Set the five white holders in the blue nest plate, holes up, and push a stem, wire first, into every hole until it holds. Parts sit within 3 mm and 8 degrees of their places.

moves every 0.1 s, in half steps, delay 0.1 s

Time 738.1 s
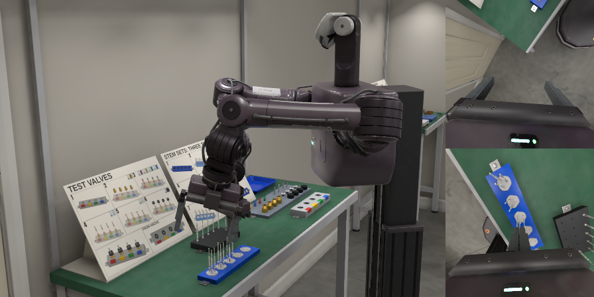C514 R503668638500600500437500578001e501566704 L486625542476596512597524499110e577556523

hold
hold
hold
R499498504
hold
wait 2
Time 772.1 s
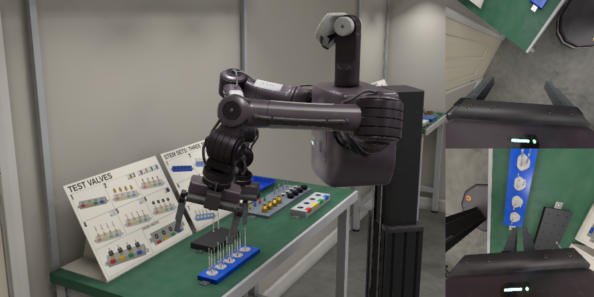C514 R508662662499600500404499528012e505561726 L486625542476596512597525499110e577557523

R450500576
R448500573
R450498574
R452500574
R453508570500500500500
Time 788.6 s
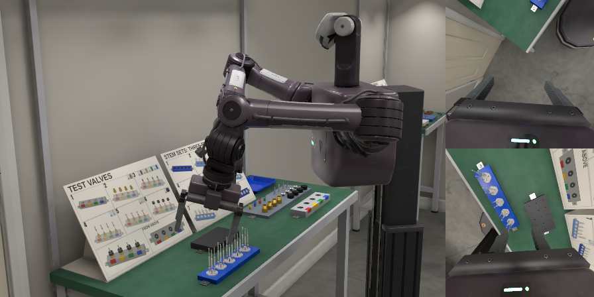C514 R497641660500600500437500577050e510548729 L486625542476596512597525499110e577557523

hold
hold
hold
hold
hold
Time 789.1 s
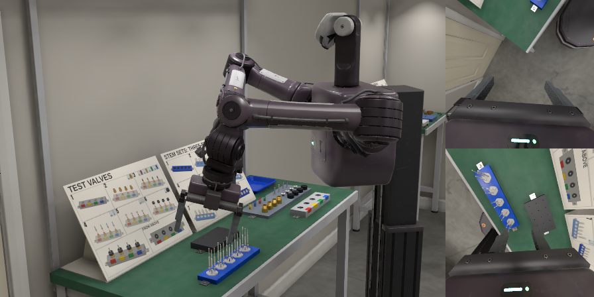C514 R497641660500600500437500577050e510548729 L486625542476596512597524499110e577557523

hold
hold
hold
hold
hold
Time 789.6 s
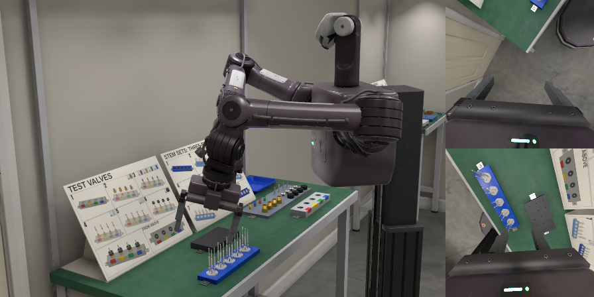C514 R497641660500600500437500577050e510548729 L486625542476596512597524499110e577557523

done
